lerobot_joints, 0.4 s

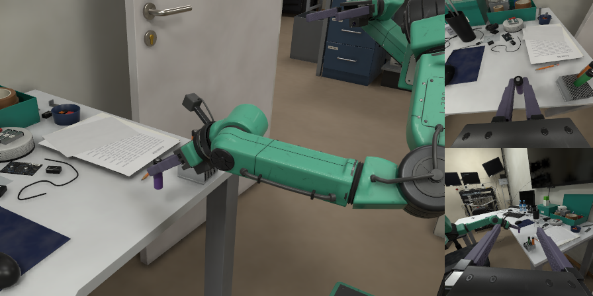R joints -16 16 20 134 -80 76 -43, 345 -76 346, 38 92 -7, 90 -38 -22, 80. L joints -23 37 22 104 -128 40 -13, 492 362 101, 80 0 -59, 0 -100 -1, 17. Torso joints 741. Camera 0 953 550, 45 -76 -47, -85 -52 4
{"right_j1.pos": -15.6, "right_j2.pos": 15.8, "right_j3.pos": 20.3, "right_j4.pos": 134.0, "right_j5.pos": -80.1, "right_j6.pos": 76.3, "right_j7.pos": -43.4, "right_grip.pos": 100, "left_j1.pos": -22.6, "left_j2.pos": 37.3, "left_j3.pos": 22.4, "left_j4.pos": 104.4, "left_j5.pos": -128.3, "left_j6.pos": 39.6, "left_j7.pos": -13.0, "left_grip.pos": 21, "t1.pos": 741.1}

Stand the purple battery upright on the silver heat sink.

{"right_j1.pos": -15.7, "right_j2.pos": 15.8, "right_j3.pos": 20.3, "right_j4.pos": 134.0, "right_j5.pos": -80.1, "right_j6.pos": 76.3, "right_j7.pos": -43.5, "right_grip.pos": 100, "left_j1.pos": -22.5, "left_j2.pos": 36.7, "left_j3.pos": 21.7, "left_j4.pos": 105.8, "left_j5.pos": -129.4, "left_j6.pos": 40.1, "left_j7.pos": -12.2, "left_grip.pos": 0, "t1.pos": 741.1}
